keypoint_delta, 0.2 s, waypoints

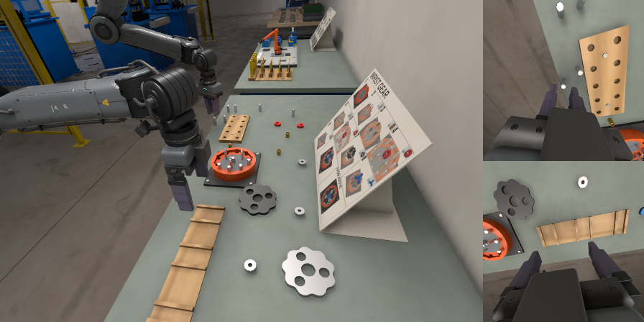R -127 349 388, 0 100 0, -18 0 -98, 94. L -154 440 962, 0 100 0, 80 0 -59, 27. Base. Camera 506, -4 59 80, 100 7 0

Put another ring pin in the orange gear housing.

R500500500 L500505500 B500500500
